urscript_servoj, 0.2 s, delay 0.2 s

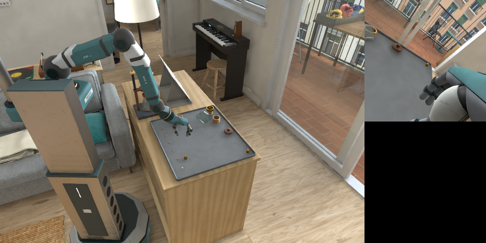R joints 87 64 104 -28 0, 105 -552 172, 1 -5 -100, 5 -100 5, 38, tips 15 20 125, 21 73 126, 4 74 126. Torso joints 914. Base. Camera -968 -638 1094, 79 6 -62, 5 -100 -4
servoj([1.5166, 1.1139, 1.8207, -0.4854, 0.0067])
rq_move(153)
set_thumb([0.015, 0.020, 0.125])
set_index([0.021, 0.073, 0.126])
set_middle([0.004, 0.074, 0.126])
set_torso([0.914])
set_base([0.000, 0.000, 0.0000])

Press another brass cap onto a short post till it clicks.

servoj([1.5802, 1.3320, 1.6172, -0.5006, 0.0026])
set_thumb([0.015, 0.021, 0.125])
set_base([0.000, 0.000, -0.0004])
